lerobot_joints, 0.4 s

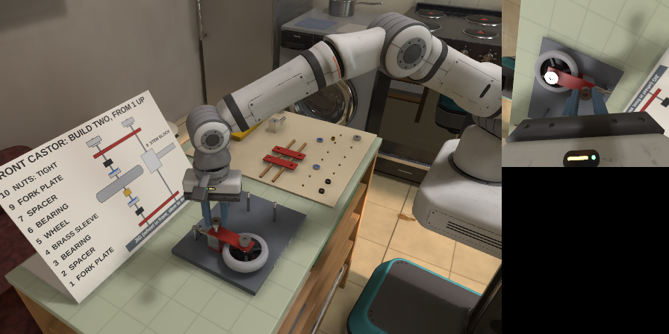R joints -53 57 57 0 66 -70, 484 567 902, 0 0 -100, 84 55 0, 24. Torso joints 480. Camera 87 975 1453, 48 -65 -59, -81 -59 -1
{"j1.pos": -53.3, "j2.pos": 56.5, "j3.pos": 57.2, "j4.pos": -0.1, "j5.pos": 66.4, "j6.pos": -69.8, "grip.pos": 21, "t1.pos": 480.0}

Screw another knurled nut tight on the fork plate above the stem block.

{"j1.pos": -53.2, "j2.pos": 56.9, "j3.pos": 56.9, "j4.pos": -0.1, "j5.pos": 66.2, "j6.pos": -69.9, "grip.pos": 13, "t1.pos": 480.0}
